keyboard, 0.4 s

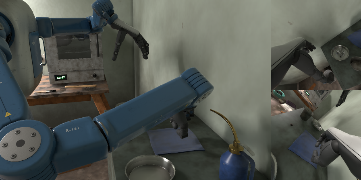R 151 404 758, 16 97 18, -19 -15 97, 6, tips 24 47 155, 25 86 157, 9 62 105, -14 57 94, -30 56 84. L -31 185 1167, 0 100 0, -98 0 -19, 136, tips 21 15 175, 30 -149 177, 6 -149 178, -18 -150 173, -40 -147 146. Camera 471, -1 30 95, 100 2 0

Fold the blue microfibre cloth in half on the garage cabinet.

R> d8 f25 s28 x1
